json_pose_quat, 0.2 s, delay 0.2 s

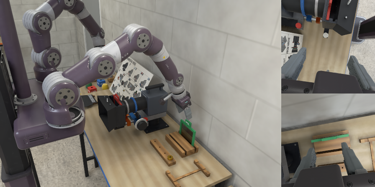R 621 -158 204, 37 1 -93, 0 -100 -2, 58. L 353 256 305, -1 -34 -94, -100 2 0, 94. Base. Camera -12 -923 823, 40 79 -47, 89 -45 1
{"right": {"position": [0.621, -0.158, 0.204], "rotation": [0.008, -0.982, 0.002, -0.188], "gripper": 0.058}, "left": {"position": [0.353, 0.256, 0.305], "rotation": [0.124, 0.689, -0.704, 0.121], "gripper": 0.094}, "base": [0.000, 0.000, 0.000]}

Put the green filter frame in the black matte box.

{"right": {"position": [0.629, -0.161, 0.193], "rotation": [0.002, -0.982, 0.001, -0.191]}, "left": {"position": [0.352, 0.256, 0.305], "rotation": [0.125, 0.688, -0.705, 0.121]}}
